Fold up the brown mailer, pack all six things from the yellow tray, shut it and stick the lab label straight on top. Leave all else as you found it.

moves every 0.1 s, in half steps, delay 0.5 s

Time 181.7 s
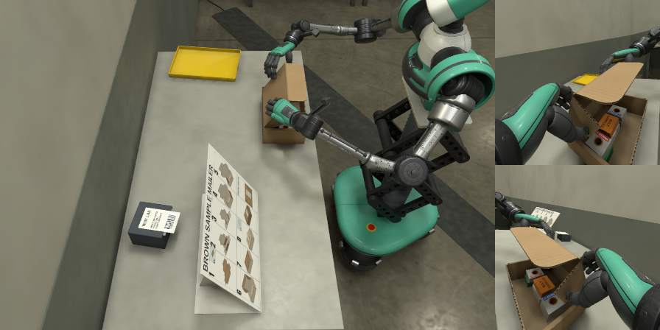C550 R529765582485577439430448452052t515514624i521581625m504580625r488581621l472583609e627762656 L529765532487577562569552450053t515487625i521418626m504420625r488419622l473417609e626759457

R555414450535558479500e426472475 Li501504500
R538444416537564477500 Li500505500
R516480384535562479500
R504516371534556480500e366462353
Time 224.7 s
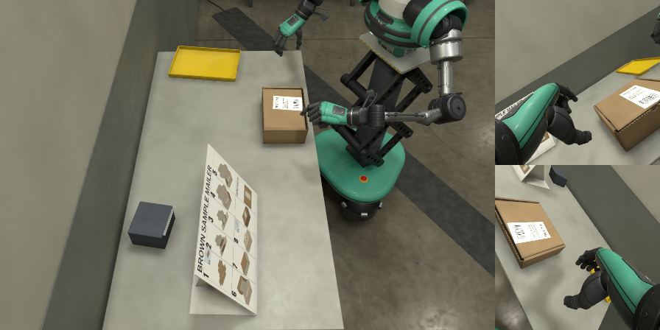C550 R537755615500600499413499450069t515504625i521589625m504589626r488590621l473592608e552732710 L552755514448581528580557484047t516496624i515411626m507456574r490460566l479461560e671753526

R504502504
hold
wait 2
R510510465503486497500t500505500i500494500m500494500r500494500l500493501e489504463
R519520426507470493500t500510500i500489500m500490500r500489500e480510429
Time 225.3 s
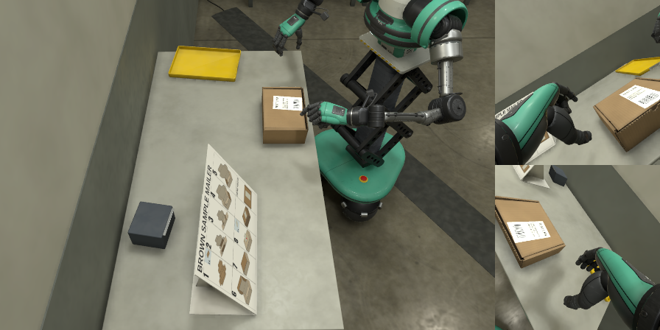C550 R537755614500600499413500450069t515504625i521589625m504589626r488590621l473592608e552732710 L552755514448581528580557484047t516496624i515411626m507456574r490460566l479461560e671753526

R526530394510456490500t501505500i500497500m500499499r500494500l500495500
R528534381510452490500t501519498i500490500m500496499r500495500l500495500
R528532375510450490500t500502500i500497500m500496500
R528532378510452490500t500504500i500496500m500497500l500498500
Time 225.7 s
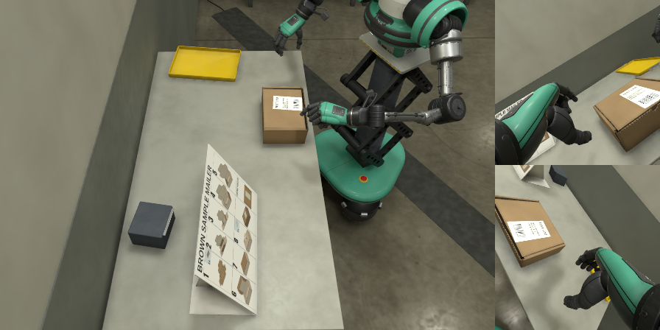C550 R537756613501600500415501448067t515505625i521588625m504587626r488588621l473589609e552732709 L552755515448581527580557484047t516496624i515411626m507456574r490460566l479461560e671753526

R521540388507460493500t500495500i500501500m500498500
R515550400503472494500i500501500
R507554431500486497500
R503552460t500499500
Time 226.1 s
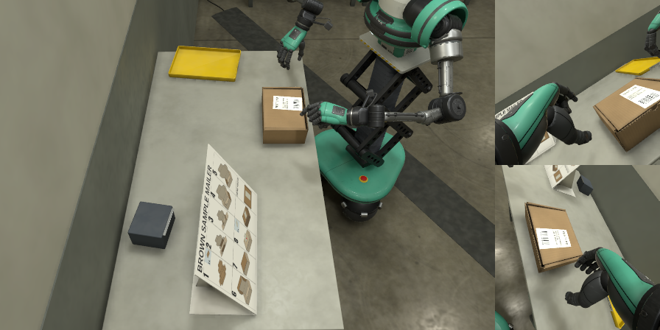C550 R542762594506600508432510427045t515519624i521578625m504582625r488580621l473582609e548735688 L552756514448581527580557484047t516496624i515411626m507456574r490460566l479461560e671753527

R501542487
R501530499e503506494
R499514501499498501500 L503500503
R493508501
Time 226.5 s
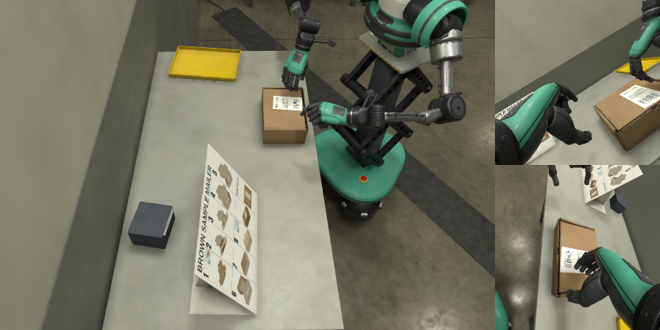C550 R545770572509598515453518414047t515516624i521578625m504579625r488579621l473581609e550737669 L552755514448581527580557484047t516496624i515411626m507456574r490460566l479461560e671753527

R489508500500496500500
R483506500500496500500
R480506500501496499500i500504500m500502501
R480506500503496500500m500503501
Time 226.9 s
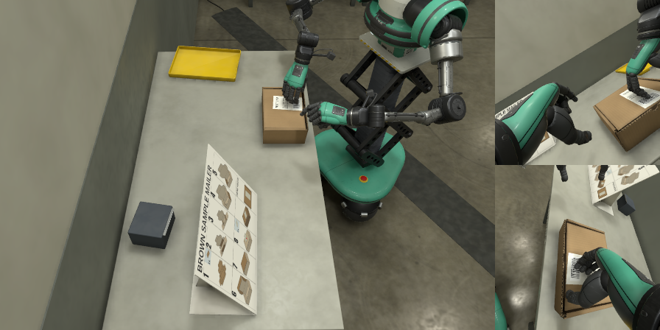C550 R545777569509599514453517413047t515515624i521577625m504578625r488579621l473581609e551738669 L552755515448581527580557484047t516496624i515411626m507456574r490460566l479461560e671753527

R489508500i500505501
R497510500
Ri499505501m500504501
R500508503i499506501
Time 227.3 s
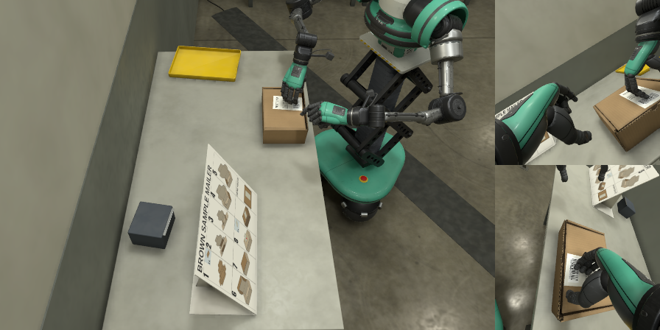C550 R543777568508599514456516412046t515515624i521575625m504577625r488579621l473581609e551738668 L552755514448581527580557484047t516496624i515411626m507456574r490460566l479461560e671753527

R500498503i499507501m500504502
R499484504
R500464503i500506500m500503501
R503452503i501499499m500500499
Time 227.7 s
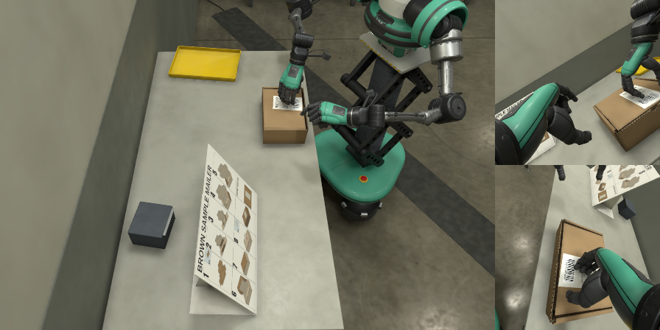C550 R541777568508599514458516411046t515515624i521576625m504577625r488579621l473581609e551738668 L552755515448581527580557484047t516496624i515411626m507456574r490460566l479461560e671753527

R504462504i501496499m500498499
hold
Ri500498500
hold
hold
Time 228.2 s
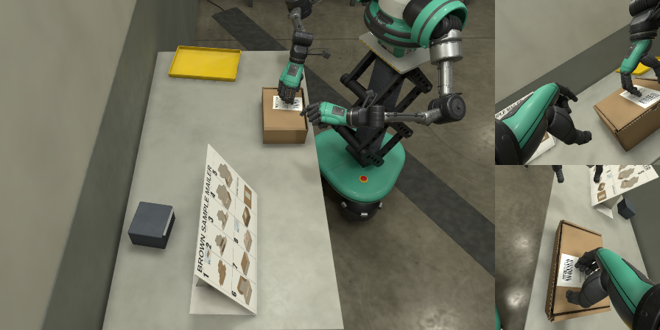C550 R541772568508599515457517411052t515515624i520583626m504581626r488579621l473581609e550735667 L551756514448581528580557484047t516496624i515411626m507456574r490460566l479461560e671753527

R518514504
R533526507500502500500
R534536508500506500500
R524536504500508500500
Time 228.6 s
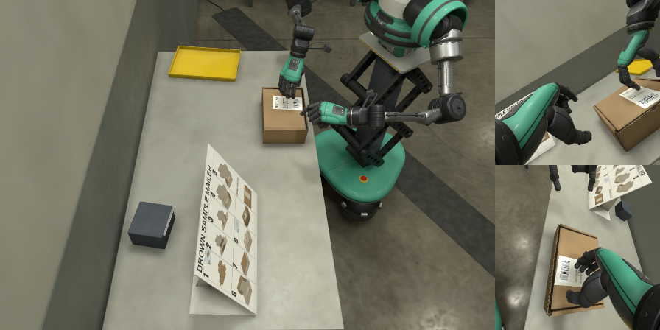C550 R541769568508598515457517411049t515515624i521579625m504579626r488579621l473581609e550734667 L552755514448581528580557484047t516496624i515411626m507456574r490460566l479461560e671753527

R513530501500506500500
R506522503
R501516504
R501518504
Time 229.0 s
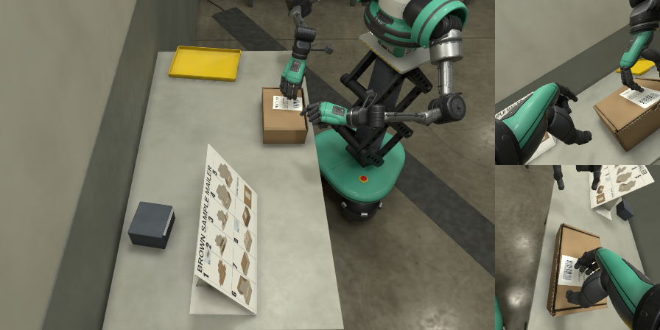C550 R545772569508598515457517412048t515515624i521578625m504579626r488579621l473581609e551737668 L552755514448581528580557484047t516496624i515411626m507456574r490460566l479461560e671753527

hold
hold
hold
R501498507
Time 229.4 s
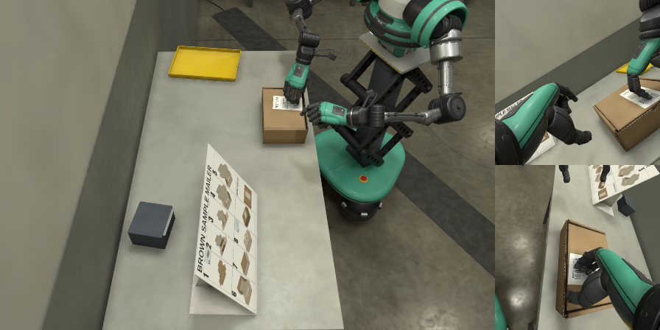C550 R546777569509599514454517413048t515515624i521578625m504578625r488579621l473581609e551739669 L552755514448581528580557484047t516496624i515411626m507456574r490460566l479461560e671753526

R503480508501504499500t500497500i500505501m500505501r500503500l500503500
R510478510490516510500t500492500i500511500m500511500r500508500l500508500
R520488511476532524500t500487500i500514500m500514500r500513500l500511499
R528502514468542533500t500484500i500515500m500515500r500515500l500512496e506524528
R533508513463548537500t500483500i500514500m500515500r500517500l500511495e513532518
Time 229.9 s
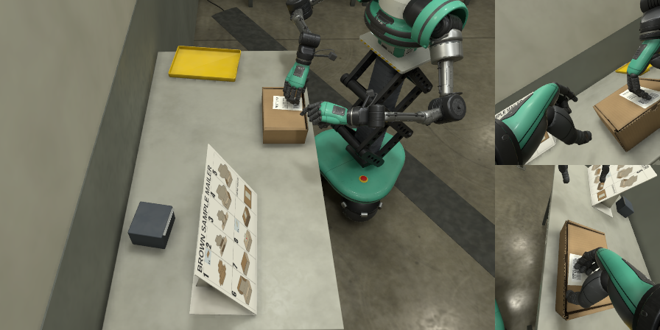C550 R546777569508599513454515413047t515515624i521577625m504577625r488579621l473581609e551739669 L552755515448581528580557484047t516496624i515411626m507456574r490460566l479461560e671753527

R533514510461550537500t500486499m500513500r500510500e520540503
R531522508462546536500i500507499r500508500
R523536506473532527500t500497499l499507497
R514548503486516514500r500503500l499506497
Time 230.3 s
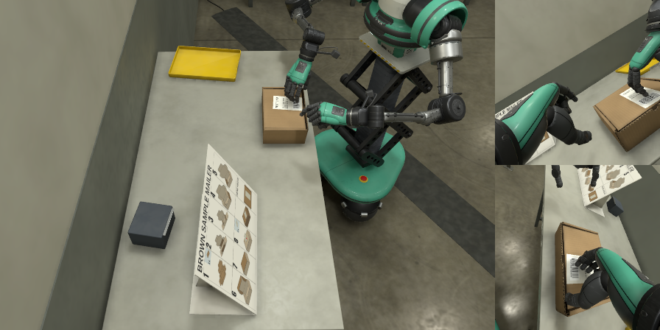C550 R548774570500600503440502420071t515505624i521591626m504591626r488590622l472592608e552741674 L551756514448581528580557484047t516496624i515411626m507456574r490460566l479461560e671753527

R504546501
R503532500l500502499
R497514500
R494506500500498500500
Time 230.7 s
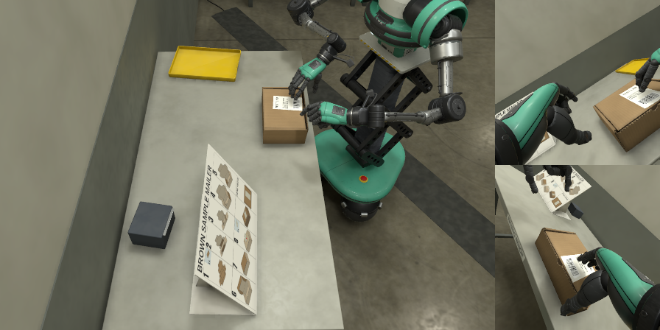C550 R553778571471594480422465448096t515489623i521604625m504606626r488606622l473600605e556750674 L552756514448581528580557484047t516496624i515411626m507456574r490460566l479461560e671753527

R489504500500494500500
R483504500501494499500
R483504500501494499500i500502499
R483504500501494499500m500499500
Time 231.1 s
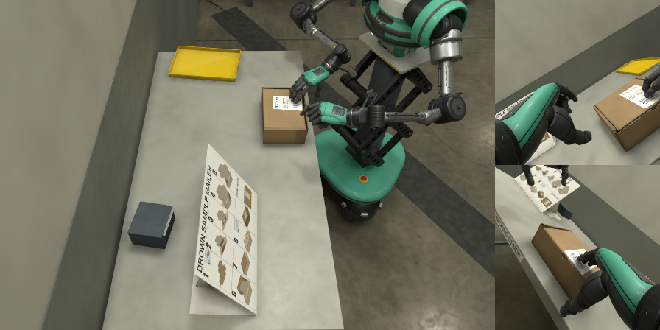C550 R553784571468593479421462451096t515488623i521604625m504607625r488607622l472604602e558753674 L552755514448581528580557484047t516496624i515411626m507456574r490460566l479461560e671753527

R489506500i500503499e493490504
R493506501501498499500
R499498501i500504498
R500482503i500501499
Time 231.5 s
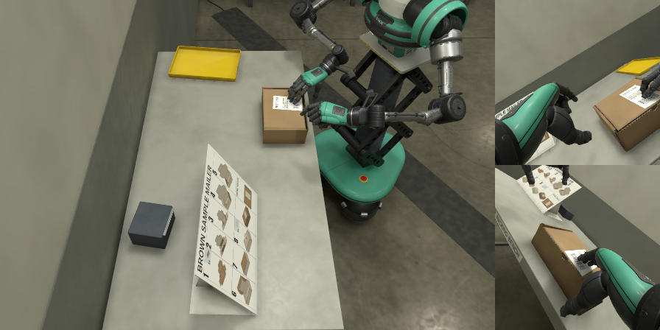C550 R550784570469592478423462449096t515488623i521604625m504607625r488607622l472605602e557752676 L552755514448581527580557484047t516496624i515411626m507456574r490460566l479461560e671753527

R499452504i500499500m499498500
R497422514501500499500m499500500
R489406545506502491500i500503499e475458523
R479406581510504484500m500501500e472450551
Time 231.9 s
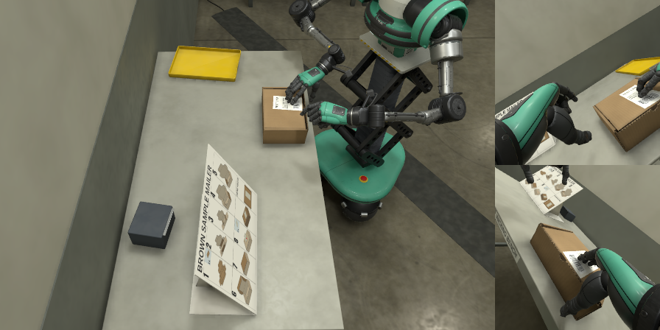C550 R549784570469592477425461447096t515488623i521607624m504607625r488607622l472605602e556751677 L552755514448581528580557484047t516496624i515411626m507456574r490460566l479461560e671753527

R469426613515508476500e476452581
R468450632518508473500e489458599
R468464637520508472500e498460605
R468468629520508472500e506460599
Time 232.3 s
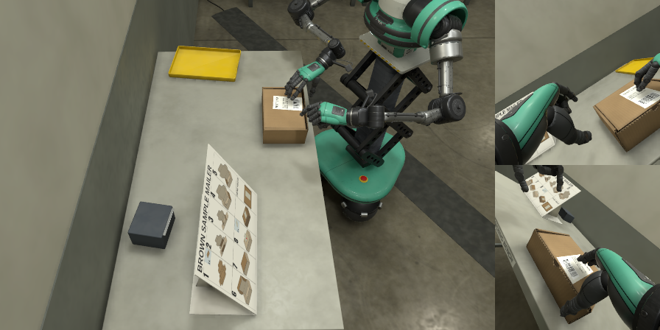C550 R548773572470593478424463446096t515488623i521602626m503606625r488607622l472605602e553746679 L552756514448581528580557484047t516496624i515411626m507456574r490460566l479461560e671753527

R474474606515508476500
R479480578513506482500
R490492544
hold
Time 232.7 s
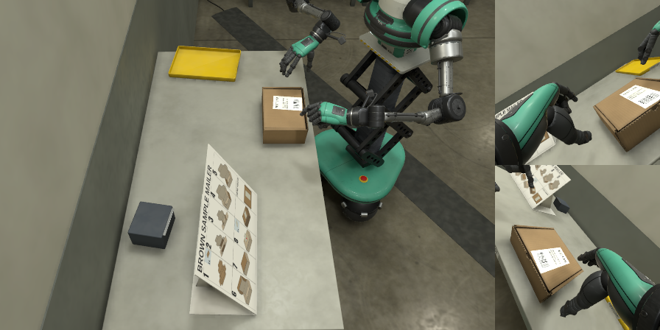C550 R542760595485598488417481447096t515488623i521604625m504606625r488607622l472605602e550737698 L552755514448581528580557484047t516496624i515411626m507456574r490460566l479461560e671753527

R501502504501500499500
hold
R501500501
hold
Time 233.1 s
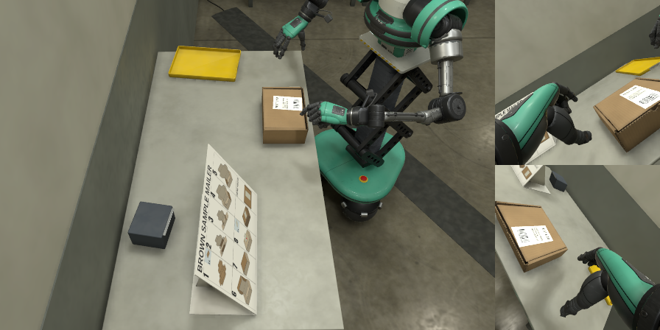C550 R538755614499600498413498450096t515488623i521604625m504606625r488607622l472605602e553731711 L552755515448581528580557484047t516496624i515411626m507456574r490460566l479461560e671753527

hold
hold
hold
hold
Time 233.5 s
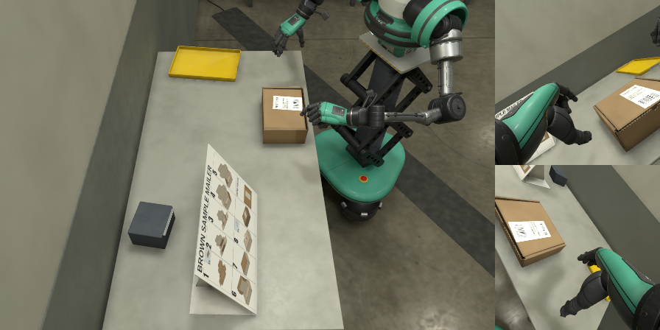C550 R538755615500600499413500450096t515488623i521604625m504606625r488607622l472605602e553731711 L552756514448581528580557484047t516496624i515411626m507456574r490460566l479461560e671753527

hold
hold
hold
hold
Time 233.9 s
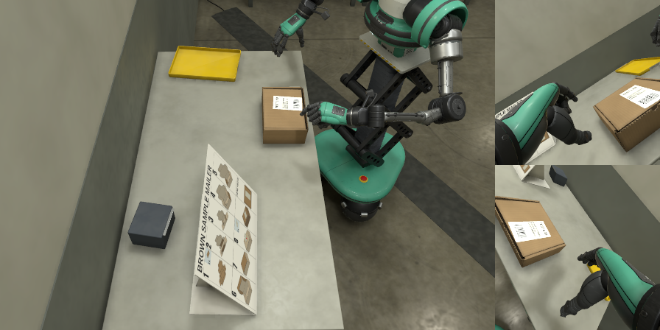C550 R538755615500600499413500450096t515488623i521604625m504606625r488607622l472605602e553731711 L552755514448581528580557484047t516496624i515411626m507456574r490460566l479461560e671753527

hold
hold
hold
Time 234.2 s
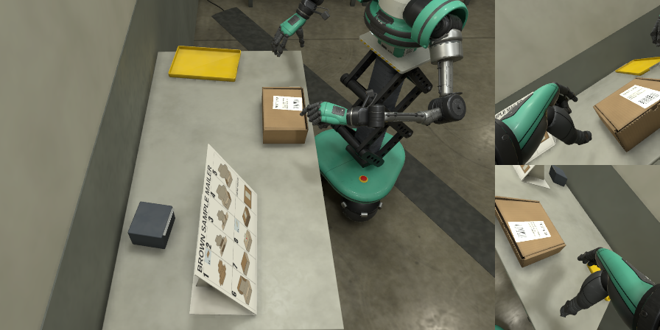C550 R538755615500600499413500450096t515488623i521604625m504606625r488607622l472605602e553731711 L552755514448581528580557484047t516496624i515411626m507456574r490460566l479461560e671753527

hold
hold
hold
hold
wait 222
done
